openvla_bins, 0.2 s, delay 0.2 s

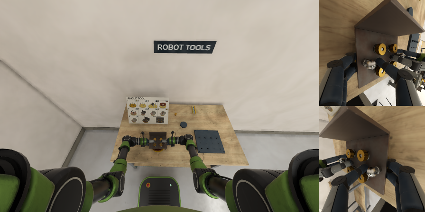R 36 333 963, -63 37 68, 77 34 53, 23, tips 0 -18 145, 12 25 148, -12 19 147. L -62 333 961, 62 33 71, 78 -35 -52, 27, tips 0 18 145, 12 -30 149, -12 -22 147. Base. Head 0 52. Camera 1024, 0 -62 -79

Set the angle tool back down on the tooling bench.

128 129 130 128 126 129 15 128 128 128 128 128 128 128 133 130 128 129 129 128 130 128 16 128 128 128 128 128 128 128 130 127 128 128 128 128 128
